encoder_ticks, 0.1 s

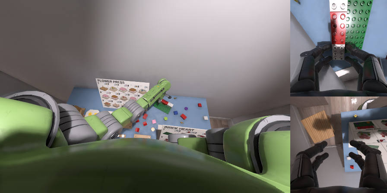R joints 87 -24 79 55 123 143 -49, 102 -589 1031, -1 0 -100, 6 100 0, 57, tips 18 -36 147, 18 37 146, -18 36 146, -18 -37 146. L joints -37 17 22 41 29 -96 40, 468 -90 826, 0 0 -100, -90 44 0, 36, tips 18 26 146, 18 -26 146, -18 -26 146, -18 26 146. Torso joints 845. Base. Camera 93 3 1669, 41 5 -91, 11 -99 0
3035,1780,2945,2675,3451,3676,1486,57,18,-36,147,18,37,146,-18,36,146,-18,-37,146,1631,2247,2300,2511,2378,954,2498,36,18,26,146,18,-26,146,-18,-26,146,-18,26,146,845,0,0,2048

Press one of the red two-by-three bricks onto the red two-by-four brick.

3034,1782,2943,2675,3452,3675,1487,57,18,-36,147,18,37,146,-18,37,146,-18,-38,146,1628,2218,2341,2535,2399,904,2518,57,18,36,146,18,-36,147,-18,-36,146,-18,37,147,845,0,0,2048
